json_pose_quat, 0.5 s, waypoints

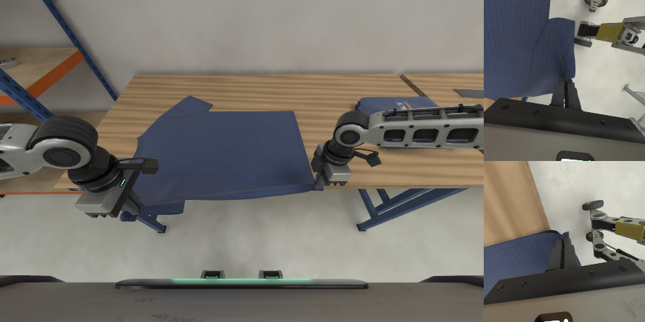R 351 -235 859, -11 0 -99, -99 0 11, 4. L 251 252 927, -11 0 -99, -99 0 11, 4. Base. Head 0 54. Camera 113 0 1314, 58 0 -81, 0 -100 0
{"right": {"position": [0.351, -0.235, 0.859], "rotation": [0.041, 0.706, -0.706, -0.040], "gripper": 0.004}, "left": {"position": [0.251, 0.252, 0.927], "rotation": [0.039, 0.707, -0.705, -0.039], "gripper": 0.004}, "base": [0.000, 0.000, 0.000], "head": [0.000, 0.949]}

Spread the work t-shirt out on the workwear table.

{"right": {"position": [0.372, -0.234, 0.871], "rotation": [0.076, 0.704, -0.702, -0.075], "gripper": 0.001}, "left": {"position": [0.311, 0.251, 0.973], "rotation": [0.076, 0.704, -0.702, -0.075], "gripper": 0.007}}
